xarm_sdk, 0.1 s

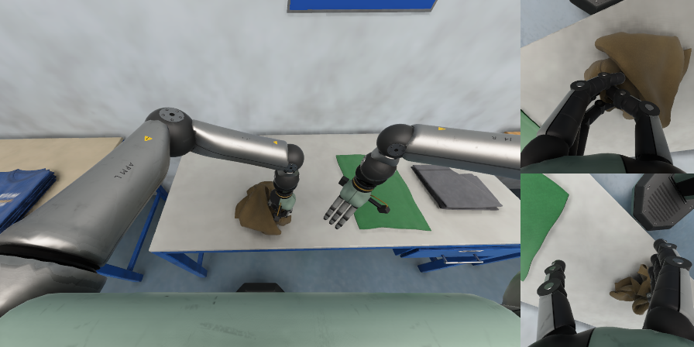R 420 -303 1006, 1 0 -100, -70 71 -1, 126, tips 0 -75 145, 23 74 147, 0 74 147, -23 74 147. L 443 -83 930, 0 -1 -100, 38 93 -1, 0, tips 0 7 141, 23 14 139, 0 -8 149, -23 9 142. Base. Head 0 52. Camera 131 -3 1578, 61 0 -79, 0 -100 0
right.set_servo_cartesian([420.2, -303.1, 1006.4, -179.6, 0.1, -135.6])
right.set_gripper_position(850)
right.move_thumb(0.0, -75.3, 145.1)
right.move_index(23.0, 73.6, 146.7)
right.move_middle(0.0, 73.6, 146.7)
right.move_ring(-23.0, 73.6, 146.7)
left.set_servo_cartesian([442.6, -83.1, 930.0, -179.5, 0.4, 157.7])
left.set_gripper_position(0)
left.move_thumb(0.0, 6.8, 140.8)
left.move_index(23.0, 14.1, 138.8)
left.move_middle(0.0, -7.9, 148.8)
left.move_ring(-23.0, 9.1, 141.7)
base.move(0.0, 0.0, 0.0)
head.move(0.0, 51.9)

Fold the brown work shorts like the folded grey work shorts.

right.set_servo_cartesian([420.2, -302.9, 1006.4, -179.6, 0.1, -135.6])
left.set_servo_cartesian([440.0, -81.7, 932.8, -179.5, 0.3, 157.0])
left.set_gripper_position(2)
left.move_thumb(0.0, -10.8, 130.3)
left.move_index(23.0, 14.0, 139.1)
left.move_middle(0.0, 14.7, 137.9)
left.move_ring(-23.0, 14.4, 138.1)
base.move(0.1, 0.0, 0.0)
head.move(0.1, 51.8)
